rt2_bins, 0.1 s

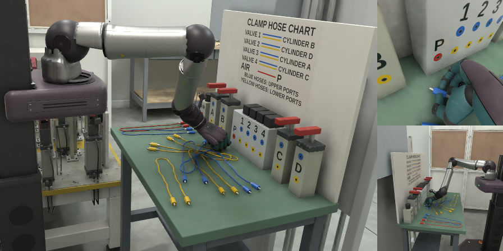R 619 14 861, 42 26 -87, 53 -85 0, 1, tips 17 34 107, 18 57 108, 7 44 71, -10 40 64, -21 39 57. Base. Camera -162 -1027 1393, 49 81 -33, 86 -50 7

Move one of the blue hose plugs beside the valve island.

0 128 128 129 128 128 127 255 128 125 131 127 130 131 128 128 127 128 128 127 128 128 128 128 128 128
